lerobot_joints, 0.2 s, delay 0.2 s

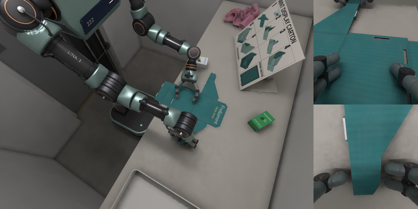R joints 33 -3 53 -3 -86 2, 583 -213 11, -1 -1 -100, 100 -1 -1, 48, tips 0 -33 131, 12 32 132, -12 32 132. L joints 8 -5 71 53 -71 -7, 500 9 21, 20 -81 -55, -98 -18 -10, 76, tips 0 47 146, 12 -46 147, -12 -46 147. Torso joints 851. Base. Camera 633 -402 796, -29 35 -89, 87 48 -10
{"right_j1.pos": 33.2, "right_j2.pos": -2.9, "right_j3.pos": 52.7, "right_j4.pos": -3.1, "right_j5.pos": -86.3, "right_j6.pos": 2.1, "right_grip.pos": 38, "right_thumb_x.pos": 0.0, "right_thumb_y.pos": -32.8, "right_thumb_z.pos": 130.6, "right_index_x.pos": 11.5, "right_index_y.pos": 32.3, "right_index_z.pos": 131.9, "right_middle_x.pos": -11.5, "right_middle_y.pos": 32.3, "right_middle_z.pos": 131.9, "left_j1.pos": 8.4, "left_j2.pos": -5.0, "left_j3.pos": 71.0, "left_j4.pos": 53.0, "left_j5.pos": -71.0, "left_j6.pos": -7.3, "left_grip.pos": 60, "left_thumb_x.pos": 0.0, "left_thumb_y.pos": 47.1, "left_thumb_z.pos": 145.9, "left_index_x.pos": 11.5, "left_index_y.pos": -45.9, "left_index_z.pos": 146.8, "left_middle_x.pos": -11.5, "left_middle_y.pos": -45.9, "left_middle_z.pos": 146.8, "t1.pos": 851.0, "forward.pos": 0.0, "left.pos": 0.0, "turn_left.pos": 0.0}

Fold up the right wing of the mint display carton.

{"right_j1.pos": 33.3, "right_j2.pos": -2.7, "right_j3.pos": 50.7, "right_j4.pos": -2.4, "right_j5.pos": -83.9, "right_j6.pos": 2.0, "right_grip.pos": 18, "right_thumb_x.pos": 0.0, "right_thumb_y.pos": -20.9, "right_thumb_z.pos": 128.9, "right_index_x.pos": 11.5, "right_index_y.pos": 17.5, "right_index_z.pos": 130.2, "right_middle_x.pos": -11.5, "right_middle_y.pos": 17.6, "right_middle_z.pos": 130.3, "left_j1.pos": 8.2, "left_j2.pos": -5.1, "left_j3.pos": 70.8, "left_j4.pos": 52.6, "left_j5.pos": -70.3, "left_j6.pos": -8.0, "left_grip.pos": 59, "left_thumb_x.pos": 0.0, "left_thumb_y.pos": 45.5, "left_thumb_z.pos": 145.4, "left_index_x.pos": 11.5, "left_index_y.pos": -45.7, "left_index_z.pos": 146.8, "left_middle_x.pos": -11.5, "left_middle_y.pos": -45.7, "left_middle_z.pos": 146.8, "t1.pos": 850.7, "forward.pos": 0.1, "left.pos": 0.0, "turn_left.pos": 0.0}
